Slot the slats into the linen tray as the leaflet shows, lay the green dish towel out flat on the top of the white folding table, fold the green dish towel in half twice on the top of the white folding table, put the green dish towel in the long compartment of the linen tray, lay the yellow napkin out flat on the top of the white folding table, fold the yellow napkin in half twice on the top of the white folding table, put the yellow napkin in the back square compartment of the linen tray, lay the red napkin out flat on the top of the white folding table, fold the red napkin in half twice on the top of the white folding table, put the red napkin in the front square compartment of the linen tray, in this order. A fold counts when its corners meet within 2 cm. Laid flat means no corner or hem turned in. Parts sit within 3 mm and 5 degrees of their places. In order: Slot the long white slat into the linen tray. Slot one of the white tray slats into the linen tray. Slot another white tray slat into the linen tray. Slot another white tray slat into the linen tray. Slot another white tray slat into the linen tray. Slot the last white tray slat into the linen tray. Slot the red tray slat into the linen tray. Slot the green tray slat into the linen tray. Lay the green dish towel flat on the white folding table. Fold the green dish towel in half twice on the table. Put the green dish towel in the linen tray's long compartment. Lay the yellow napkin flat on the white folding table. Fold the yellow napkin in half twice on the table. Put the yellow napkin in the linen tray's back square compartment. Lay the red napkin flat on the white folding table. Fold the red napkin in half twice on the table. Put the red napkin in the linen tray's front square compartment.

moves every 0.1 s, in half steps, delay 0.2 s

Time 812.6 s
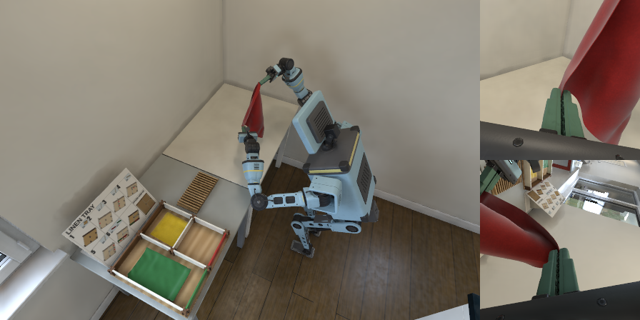C550 R531719579426525438512414451002e617768609 L509783554476520595597512522002e534811436

R487520521489516490500 L473492481479496515500
R485522525488518488500 L473490481478496518500
R486522524488518488500 L470488480478496518500
R485526522487518489500 L469486479475496517500
R484526523487518489500 L470486480473496518500
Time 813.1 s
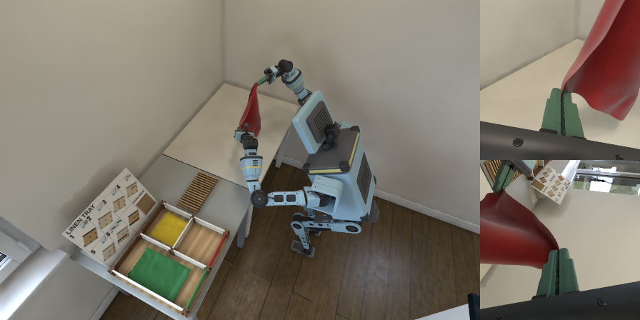C550 R527725585419527447496408460002e619771611 L502781548469535589593530521002e533801435

R483528526487518486500 L470486480474496520500
R483530526487518486500 L470484480474496520500
R482532524486520487500 L468482481474494520500
R479532524486520487500 L470478485474494520500
R478536522487520486500 L471478487474496520500
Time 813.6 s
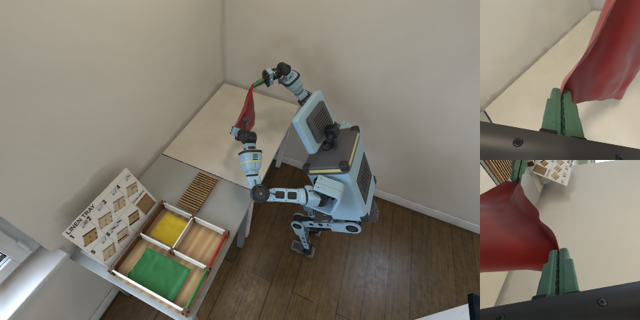C550 R522733592414531458479406474002e620775614 L493777543458549576585551514002e533790437

R476536519487520486500 L470480485474496520500
R475534517486520487500e501500502 L471480487474496520500
R475534517486518487500 L473478490474496520500
R478532518487518486500 L475478489476494519500
R479534515487518486500 L478480490476496519500
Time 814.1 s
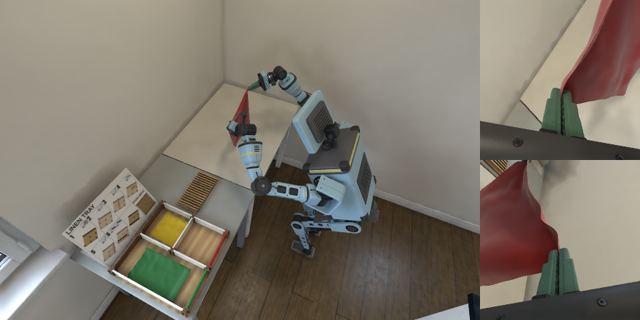C550 R515743597412537470464407492002e619776614 L485771539446557561574568502002e534779442

R479532512488518488500 L477478493476496519500
R478532510489516490500 L478478494477496516500
R479530508489516490500 L482478497479496515500
R480530509489516490500 L484480496481496516500
R482528508489514490500 L486484496483496515500
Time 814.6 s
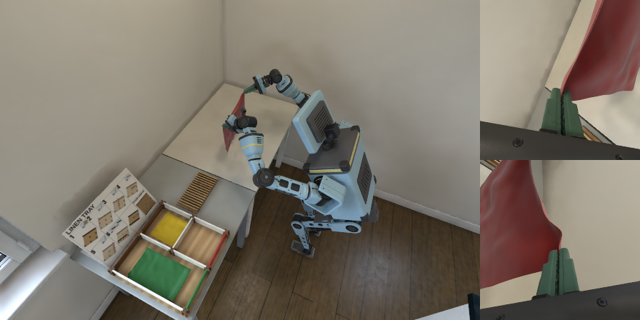C550 R509752601413544480453412509002e617777612 L479765537434560546562577489002e536770448

R483526503490512492500 L486484499485498514500
R485524502493512492500 L486486499484498512500
R485520502493510492500 L489486497485498511500
R489514502495506496500 L495490499491498508500
R496506500499504498500
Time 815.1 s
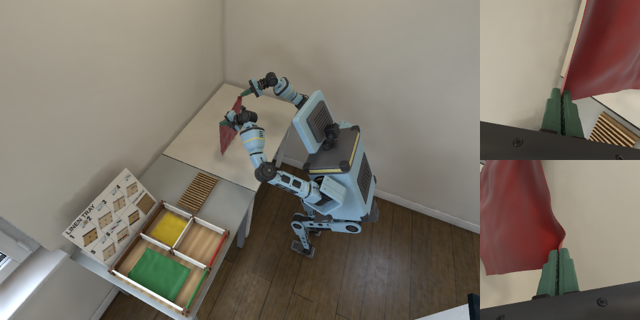C550 R505759602415550486448417522002e614777609 L475761536426558535553582477002e539765453

hold
R502498499
hold
hold
hold
